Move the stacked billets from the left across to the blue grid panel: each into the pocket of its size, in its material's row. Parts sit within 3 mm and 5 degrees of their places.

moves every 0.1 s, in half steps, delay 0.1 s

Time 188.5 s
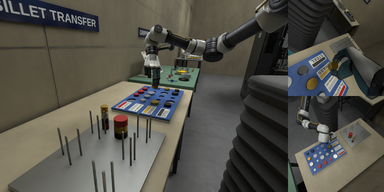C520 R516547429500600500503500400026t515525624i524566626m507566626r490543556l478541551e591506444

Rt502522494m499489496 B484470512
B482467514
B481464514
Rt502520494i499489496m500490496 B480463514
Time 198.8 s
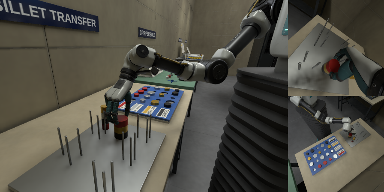C520 R481566369500600500445500416047t515515624i524578625m507578625r490540566l478539559e570525397

Rt502528494i499488498m499490497r500500497l501500497
Rt504544485i498481496m499483494
Rt504544484i498479495m500481494r500500497
Rt505545483i497475494m500478493r500500497l501500498
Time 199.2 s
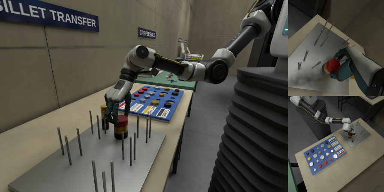C520 R481566369500600500445500416044t515518624i524577625m506577625r490540563l479539557e570525397

R502498499l501500498
R503484508t505542484i497476494m499479493r500500497l500500498
R502468522t504538487i498479496m499481495r500500497l500500498
R504462556t503533490i498482497m499484496l500500498
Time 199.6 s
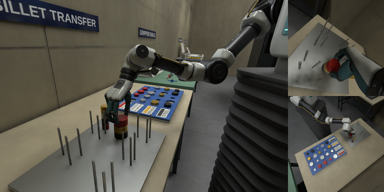C520 R481565370500600500445500416044t515518624i523577625m506577625r490540560l479539555e570525397

R504470589t503529492i499484497m500486497r500501497l500501498
R506488613t502526494i499485498m500487497l500501498
R505500616t502523495i499486498m500488497
R505508619t502521495i498487498m500489497r499501499l500501499
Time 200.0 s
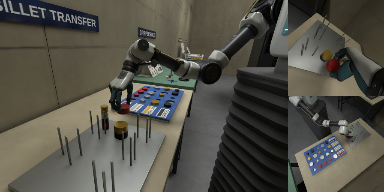C520 R482561391500600500445500416045t515517624i524577626m506577625r490541557l479540552e570528412

R505510616t502521496i498488498m500490498
R505510616t502523495m500490497r499501499l500501499
R507510617t503529493i499484497m500487497r500502499
R507510617t503532491i499483496m500485496
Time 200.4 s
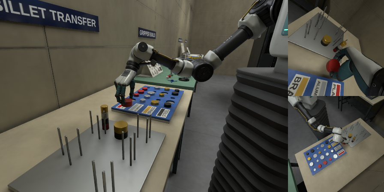C520 R483564415500600500446500416045t515517624i524577626m506577625r490542556l478541551e571528430

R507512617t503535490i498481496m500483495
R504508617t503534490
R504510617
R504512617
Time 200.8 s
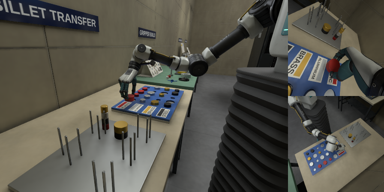C520 R483567438500600500446500416044t515517624i524576625m507576625r490543556l478541551e572523446

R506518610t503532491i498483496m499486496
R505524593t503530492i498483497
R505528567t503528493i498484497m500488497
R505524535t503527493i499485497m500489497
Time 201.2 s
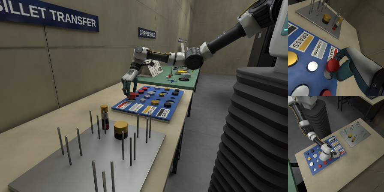C520 R484572457500600499446500416044t515517624i524577626m506575625r490543556l478541551e569516453

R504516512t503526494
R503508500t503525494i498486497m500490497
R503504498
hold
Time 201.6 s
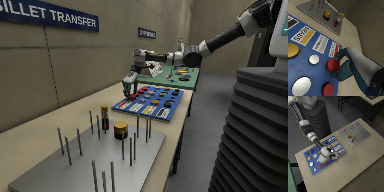C520 R484575459500600500446500416044t515517624i523577625m506575625r490543556l478541551e568515452

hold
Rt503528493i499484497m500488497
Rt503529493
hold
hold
